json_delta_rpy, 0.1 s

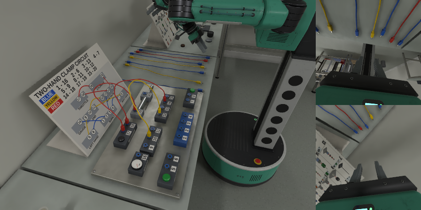R 741 -103 257, 75 -6 -66, 42 82 39, 39. L 378 29 129, -62 0 -78, 0 -100 1, 34. Base. Camera 291 1210 684, 23 -73 -65, -96 -29 -1

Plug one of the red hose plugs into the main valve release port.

{"right": {"position": {"x": 6.4, "y": 1.6, "z": -0.3}, "rotation": {"roll": -2.6, "pitch": -0.7, "yaw": 2.7}, "grip": 0.34}, "left": {"position": {"x": -1.4, "y": -9.7, "z": -8.7}, "rotation": {"roll": 0.0, "pitch": 2.5, "yaw": 0.3}, "grip": 0.35}}
